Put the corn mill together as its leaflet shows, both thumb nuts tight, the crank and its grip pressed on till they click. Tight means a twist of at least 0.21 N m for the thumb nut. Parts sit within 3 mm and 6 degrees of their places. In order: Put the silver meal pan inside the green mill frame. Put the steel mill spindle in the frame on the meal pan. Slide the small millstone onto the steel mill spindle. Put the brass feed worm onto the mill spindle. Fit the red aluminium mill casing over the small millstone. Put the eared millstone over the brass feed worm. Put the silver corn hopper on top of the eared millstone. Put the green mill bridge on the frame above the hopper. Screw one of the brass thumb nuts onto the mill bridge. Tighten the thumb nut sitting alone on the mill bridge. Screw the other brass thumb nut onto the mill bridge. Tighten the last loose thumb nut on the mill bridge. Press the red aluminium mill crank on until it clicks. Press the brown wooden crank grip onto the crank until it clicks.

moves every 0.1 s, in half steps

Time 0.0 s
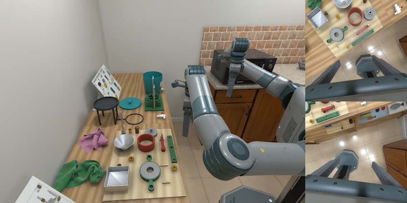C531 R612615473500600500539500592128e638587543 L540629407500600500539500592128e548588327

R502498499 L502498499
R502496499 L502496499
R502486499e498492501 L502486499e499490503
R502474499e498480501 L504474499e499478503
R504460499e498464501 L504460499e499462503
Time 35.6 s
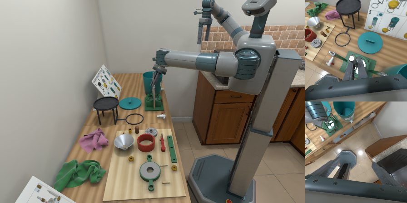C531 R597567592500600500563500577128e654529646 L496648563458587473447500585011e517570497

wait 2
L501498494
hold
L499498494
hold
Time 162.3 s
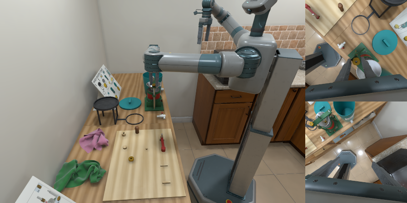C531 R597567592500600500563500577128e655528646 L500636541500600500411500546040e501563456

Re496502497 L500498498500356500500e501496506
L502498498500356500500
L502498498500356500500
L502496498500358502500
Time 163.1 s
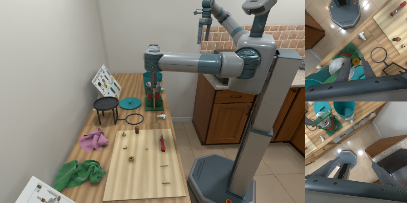C531 R597567592500600500563500577128e655528646 L500636542500600500458500409040e501562457

L501498496502356500500
L501498496500356500500
L503498496500356500500
L503500496500364500500
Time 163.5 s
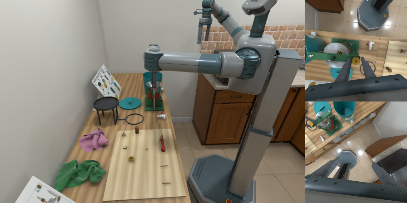C531 R597567592500600500563500577128e655528646 L500636541500600500537500407040e501561456

L502500498500402500500
hold
L502498498500478500500
hold
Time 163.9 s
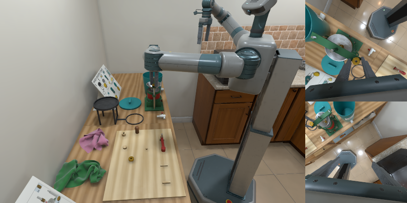C531 R597567592500600500563500577128e655528646 L500636541500600500565500424040e501561456

hold
L501498496
L501498496500524500460
L501498496500568500500
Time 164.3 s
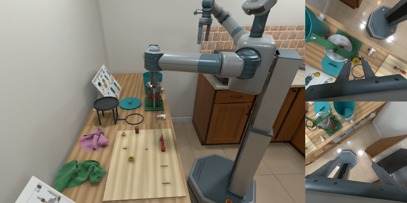C531 R597567592500600500563500577128e655528646 L500636541500600500560500420029e501561456

L500498498500608500500
L501498496500630500500
L501498496500640500500e501500506
L501498496500642500500
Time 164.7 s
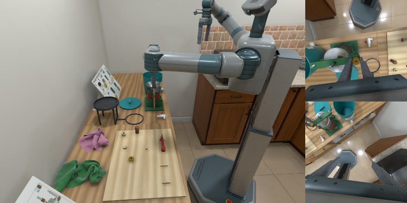C531 R597567592500600500563500577128e655529646 L500636542500600500494500400029e501562456

L501498496500644500500
L501498496500644500500
L501498494500644500500
L501498494500644500500
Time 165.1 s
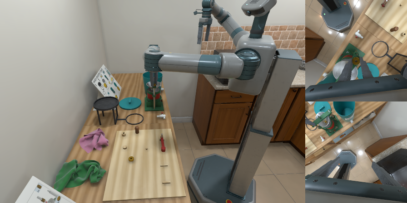C531 R597567592500600500563500577128e655529646 L500636542500600500423500436029e501562456

L501498494500644500500
L501498494500642500500e499500504
Re493504503 L501498494500642500500
L501498494500644500500
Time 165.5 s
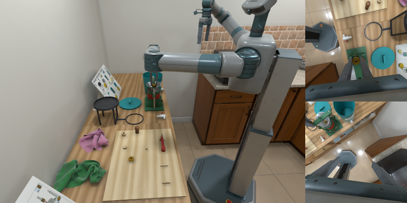C531 R597567592500600500563500577128e655528646 L500636542500600500401500510029e501562456

L501498494500644500500
L501498494500644500500e501500506
L499498494500644500500e501498506
L499498494500644502500e499498504
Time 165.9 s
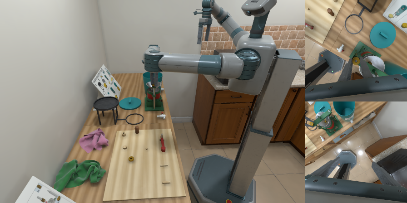C531 R597567592500600500563500577128e654530646 L500637542500600500439500579029e501563456

L499498494500644502500
L499498494500644502500
L499498494500644500500
L499498494500642500500
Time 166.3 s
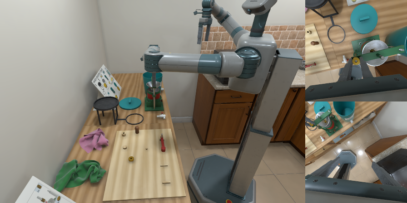C531 R597567592500600500563500577128e655529646 L500637542500600500516500599029e501563456

L499498496500642500500
L499498496500644500500
L499500496500644500500
L499500496500644500500
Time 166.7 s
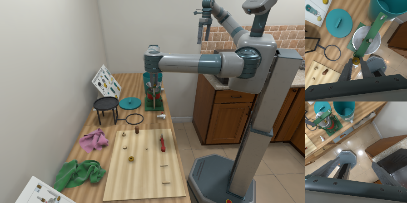C531 R597567592500600500563500577128e655529646 L500637541500600500582500557029e501564456

L499500496500620500500
L499500496500576500500
hold
hold
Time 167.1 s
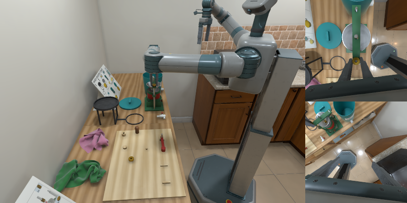C531 R597567592500600500563500577128e655529646 L500637541500600500598500518029e501564456

L499498496500504500500
hold
hold
L501498496500456500514
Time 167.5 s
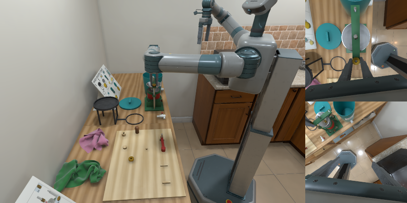C531 R597567592500600500563500577128e655529646 L500637541500600500598500517029e501564456

Re496502497 L501498496500412500511e501494504
L501498496500380500500
L502498498500368500500
L502498498500364500500
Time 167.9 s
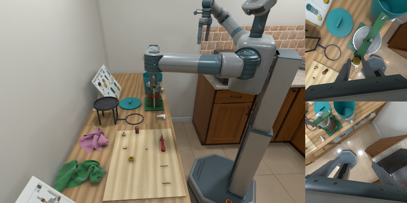C531 R597567591500600500563500577128e655529646 L500637541500600500568500573040e501563456

L502498498500362500500
L502498498500362500500
L502498498500362500500
L500498498500362500500
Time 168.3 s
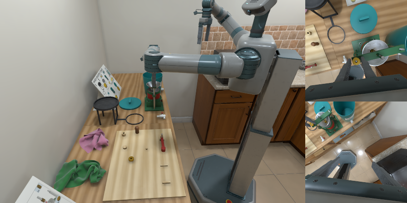C531 R597567592500600500563500577128e655529646 L500637542500600500498500600040e501563456

L500498498500362500500e501496506
L501498496500362502500
L503498496500362502500
L503498496502364502500
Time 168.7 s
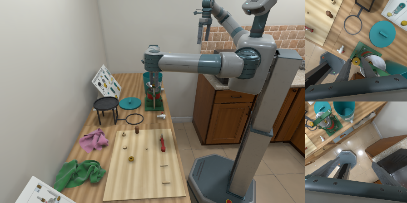C531 R597567592500600500563500577128e655529646 L500637541500600499428500570040e501563457

L500498498502364500500
L500498498502362500500
L501498496500362500500
L501498496500362500500e501496506
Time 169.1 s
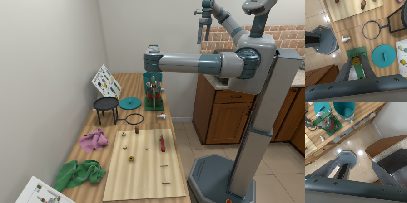C531 R597567592500600500563500577128e655529646 L500637541500600499400500500040e501563456

L502498498500362500500
L502498498502362500500
L502498498502362500500
L501500496500362500500
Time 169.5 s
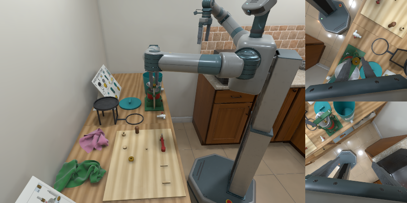C531 R597567592500600500563500577128e655529646 L500637542500600500429500430040e501562456

L501500496500362500500
L500500498500362500500
L502498498500364500500
L502498498500364500500e501494506
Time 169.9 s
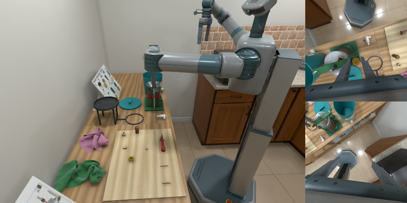C531 R597567592500600500563500577128e655529646 L500637541501600500498500400040e501562456

L503498496500370500500
L503498496500404502500
hold
hold
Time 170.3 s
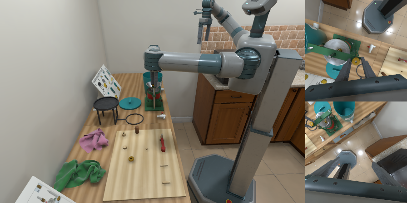C531 R597567592500600500563500577128e655529646 L500637541500600500546500411040e501561456

L500498498500494500500
hold
hold
L501498496500546500460
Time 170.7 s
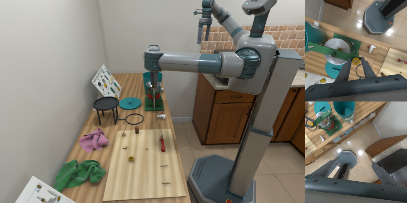C531 R597567592500600500563500577128e655529646 L500637542500600500547500412040e501561457

L501498496500590500500
L500498498500626500500
L501498496500640500500
L501498496500644500500
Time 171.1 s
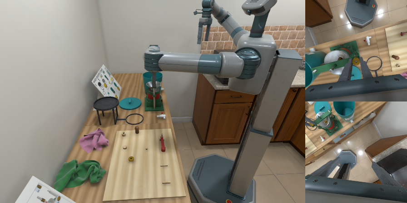C531 R597567592500600500563500577128e655529646 L500637542500600500481500402028e501562456

L501498496500646500500
L501498496500646500500
L501498496500646500500
L501498494500646500500e501498506
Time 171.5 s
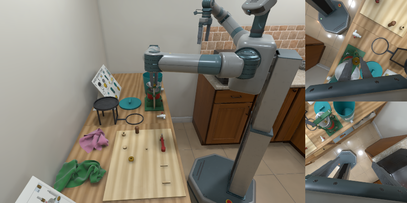C531 R597567592500600500563500577128e655529646 L500637542500600500415500447028e501563456

L501498494498646500500
L501498494498646500500
L501498494500644500500
L501498496500644500500
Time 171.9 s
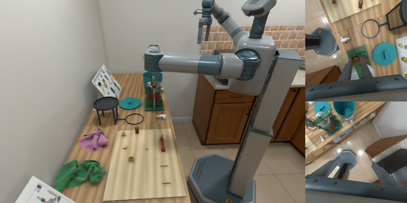C531 R597567592500600500563500577128e655529646 L500637542500600500403500525028e501563456

L501498496500646500500
L501498494500646500500
L501498494500646500500e499500504
L501498494500646500500
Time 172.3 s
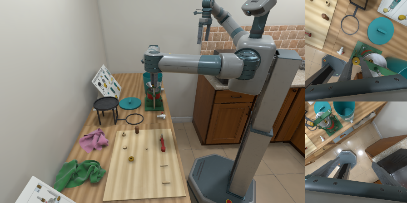C531 R597567592500600500563500577128e655529646 L500637542500600500452500588028e501564456

L501498496500642500500
L501498496500618500500
L501498496500592500500
L499498496500570500500
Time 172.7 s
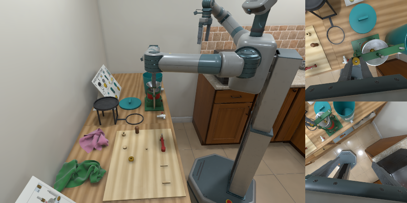C531 R597567592500600500563500577128e655528646 L500637542500600500515500599028e501563456

L499498496500560500500
L499498496500558500500
L499498496500558500500
L499498496500558500500
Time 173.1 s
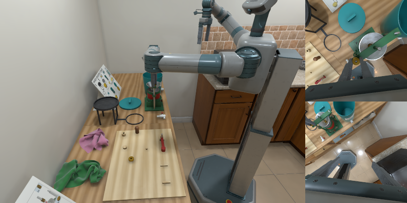C531 R597567592500600500563500577128e655528646 L500637542500600500546500589028e501564456

L499498496500554502500
L501498496500544502500
L501498496500534502500
L501498496500488500500
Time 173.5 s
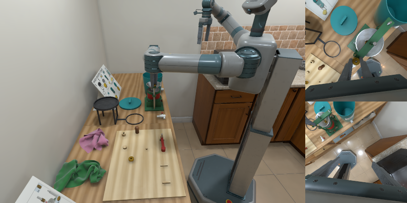C531 R597567592500600500563500577128e655528646 L500637542500600500564500577028e501564456

hold
hold
hold
hold
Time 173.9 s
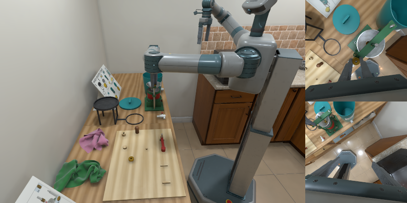C531 R597567592500600500563500577128e655528646 L500637542500600500557500582028e501564456

L501498496500514500500
L501498496500530500500
L501498496500540500500
L501498496500540500500
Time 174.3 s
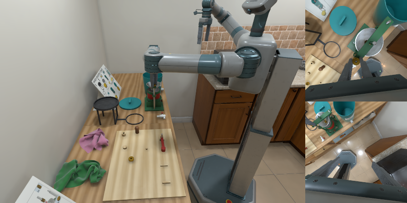C531 R597567592500600500563500577128e655528646 L500637542500600500568500574028e501564456

L501498496500530500500
hold
hold
hold
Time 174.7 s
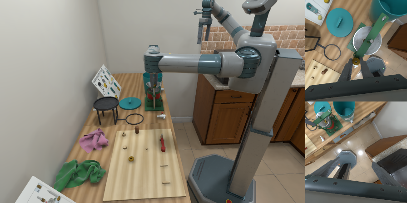C531 R597567592500600500563500577128e655528646 L500637542500600500574500567028e501564456

hold
L501498496500502500517
hold
hold
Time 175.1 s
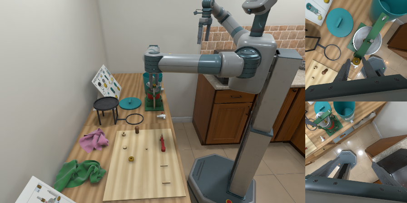C531 R597567592500600500563500577128e655528646 L500637541500600500574500567045e501564456

hold
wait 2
L502478498
L501460494500498500500
L495444471500490500500
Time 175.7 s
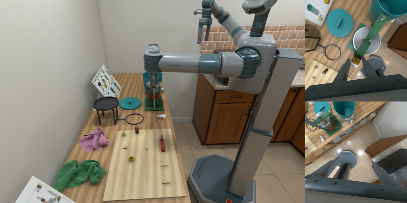C531 R597567592500600500563500577128e655528646 L500635542500600500574500567045e501563456

L488442439500478500504
L477448407500466500500
L473460384500458500500
L471476369500452500500
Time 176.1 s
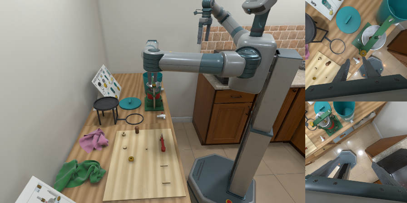C531 R597567592500600500563500577128e655528646 L497626530500600500563500578049e500558444

L469486361500450500500e506490371
L467492361500450498500
L465496360500450498500
L468500363500450498500
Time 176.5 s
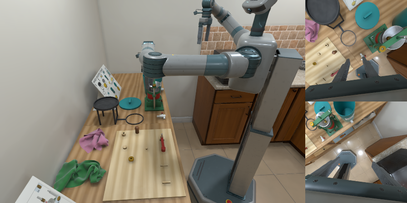C531 R597567591500600500563500577128e655528646 L491625508500600501539499592049e502557422

L470502365498450500500
L467508369498450500500
L467514373498452500500
L466522375500450500500
